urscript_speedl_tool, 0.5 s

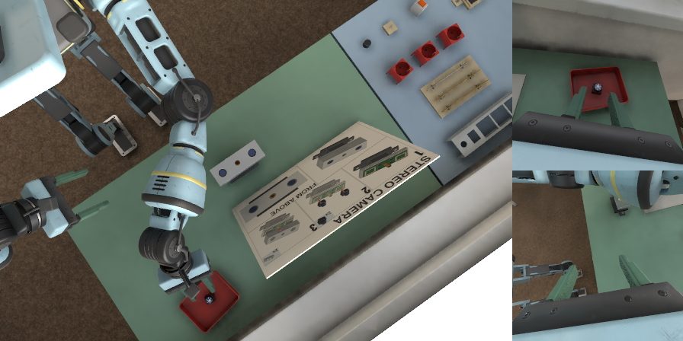R -364 816 15, 54 76 37, 57 0 -82, 76. L -132 912 -231, 29 72 -63, -91 0 -42, 40. Base. Camera 992, 0 100 7, 100 0 0

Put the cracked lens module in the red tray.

speedl(in_tool([0.000, 0.000, 0.000, 0.00, 0.00, 0.00]), a=5) # right
rq_move(80) # right
speedl(in_tool([-0.046, -0.014, -0.162, 0.00, 0.00, 0.00]), a=5) # left
rq_move(163) # left
set_base([0.000, 0.000, 0.000])
